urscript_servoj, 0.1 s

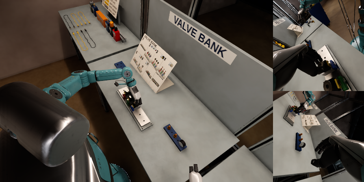R joints 7 28 8 111 71 -63 -60, 480 -260 172, 50 18 -85, 45 78 44, 30, tips 15 24 125, 24 69 125, 6 69 125. L joints 43 50 -43 86 92 -74 -64, 459 271 107, 0 1 -100, -15 99 1, 17, tips 16 -30 124, 24 -63 125, 6 -63 125. Torso joints 409. Base. Camera 182 -229 977, 30 53 -79, 87 -49 0
servoj([0.1200, 0.4936, 0.1433, 1.9393, 1.2386, -1.0980, -1.0386]) # right
rq_move(176) # right
set_thumb([0.015, 0.024, 0.125]) # right
set_index([0.024, 0.069, 0.125]) # right
set_middle([0.006, 0.069, 0.125]) # right
servoj([0.7465, 0.8668, -0.7455, 1.4957, 1.6001, -1.2838, -1.1085]) # left
rq_move(209) # left
set_thumb([0.016, -0.030, 0.124]) # left
set_index([0.024, -0.063, 0.125]) # left
set_middle([0.006, -0.063, 0.125]) # left
set_torso([0.409])
set_base([0.000, 0.000, 0.0000])

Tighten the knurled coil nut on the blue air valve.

servoj([0.1202, 0.4937, 0.1437, 1.9377, 1.2407, -1.0980, -1.0405]) # right
rq_move(175) # right
set_thumb([0.015, 0.024, 0.124]) # right
set_index([0.024, 0.069, 0.126]) # right
servoj([0.9123, 0.7203, -0.8277, 1.2280, 1.6548, -1.6032, -1.5927]) # left
rq_move(249) # left
set_thumb([0.015, -0.040, 0.121]) # left
set_index([0.023, -0.057, 0.123]) # left
set_middle([0.006, -0.059, 0.123]) # left
set_base([0.000, 0.000, 0.0001])
